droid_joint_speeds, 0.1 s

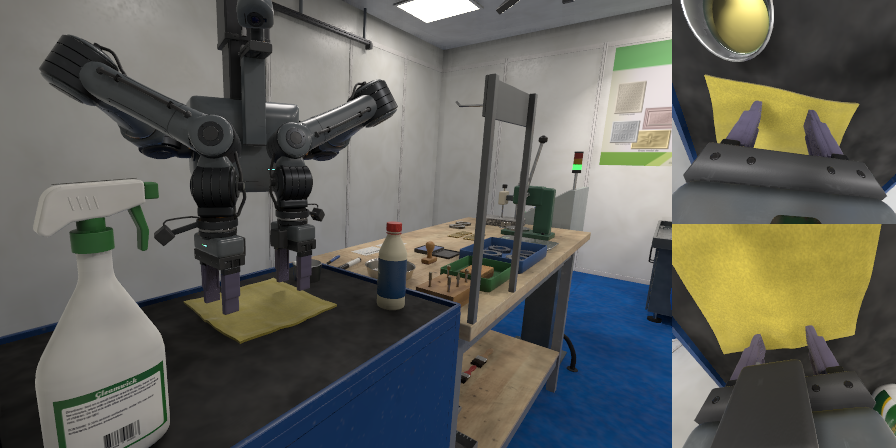R joints 111 26 -126 96 -61 16 50, 516 -176 994, 0 0 -100, 95 31 0, 60. L joints 107 3 -116 91 -64 16 106, 465 -19 996, 0 0 -100, 95 30 0, 60. Torso joints 462. Base. Camera 1165 -278 1254, -87 45 -18, 46 89 2

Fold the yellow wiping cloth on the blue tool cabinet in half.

[-0.14, 0.04, 0.12, -0.03, -0.08, -0.10, -0.04, 0.37, -0.07, -0.01, -0.03, -0.02, 0.03, -0.06, 0.04, 0.36, -0.006, 0.000, 0.000, 0.00]
